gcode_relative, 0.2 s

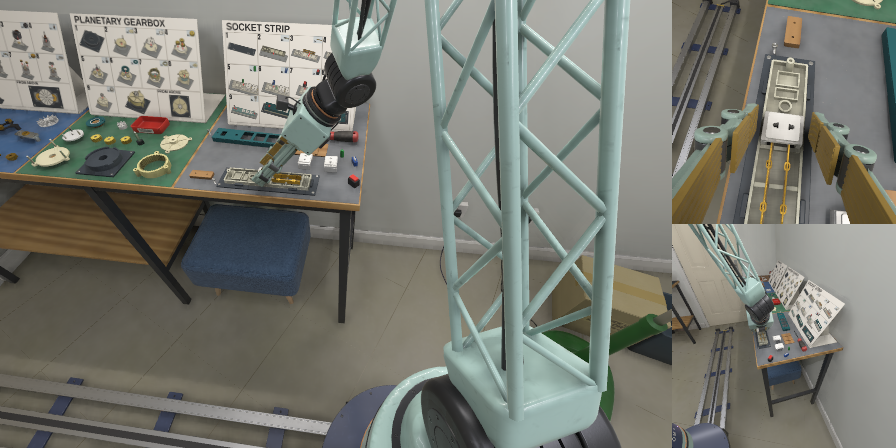R 724 160 47, 28 58 -76, 90 -44 0, 62. Base. Camera 53 186 590, 61 -20 -77, -32 -95 0

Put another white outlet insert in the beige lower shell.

G91 G1 X2.0 Y-5.3 Z14.3
